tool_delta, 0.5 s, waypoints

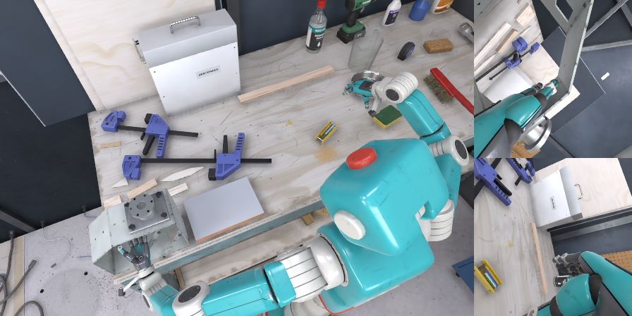R 321 673 630, 7 96 28, -73 -14 66, 63, tips 10 -8 81, 14 69 82, 3 70 83, -8 70 80, -19 69 68. L -331 720 224, -35 -88 31, 24 -40 -88, 32, tips 45 -58 57, 23 -95 63, 4 -104 64, -15 -97 61, -32 -82 54. Camera 2014, -5 84 54, 100 6 0

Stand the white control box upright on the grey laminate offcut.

R500500500t500500500i500500500m500500500r500500500l500500500 L499482508500500500501t501500500i500499498m500500500r500500500l500500500
